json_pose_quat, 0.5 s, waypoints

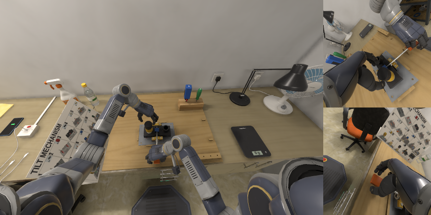R 300 8 66, -1 0 -100, 5 100 -1, 44, tips 15 17 125, 24 77 125, 7 76 125, -10 41 66, -21 39 59. L 496 49 176, -1 1 -100, 22 98 1, 58, tips 15 -10 124, 24 -84 126, 6 -84 125, -10 -40 66, -21 -39 59. Base. Head -4 50. Camera 110 -5 759, 64 -5 -77, -7 -100 0
{"right": {"position": [0.300, 0.008, 0.066], "rotation": [0.003, -0.026, -1.000, 0.002], "gripper": 0.044, "thumb": [0.015, 0.017, 0.125], "index": [0.024, 0.077, 0.125], "middle": [0.007, 0.076, 0.125], "ring": [-0.010, 0.041, 0.066], "little": [-0.021, 0.039, 0.059]}, "left": {"position": [0.496, 0.049, 0.176], "rotation": [0.005, -0.109, -0.994, -0.006], "gripper": 0.058, "thumb": [0.015, -0.010, 0.124], "index": [0.024, -0.084, 0.126], "middle": [0.006, -0.084, 0.125], "ring": [-0.010, -0.040, 0.066], "little": [-0.021, -0.039, 0.059]}, "base": [0.000, 0.000, 0.000], "head": [-0.074, 0.871]}

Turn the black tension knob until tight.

{"right": {"gripper": 0.027, "thumb": [0.015, 0.026, 0.125], "index": [0.024, 0.067, 0.125], "middle": [0.007, 0.066, 0.125]}, "left": {"gripper": 0.059, "index": [0.024, -0.084, 0.125], "ring": [-0.010, -0.040, 0.065]}}
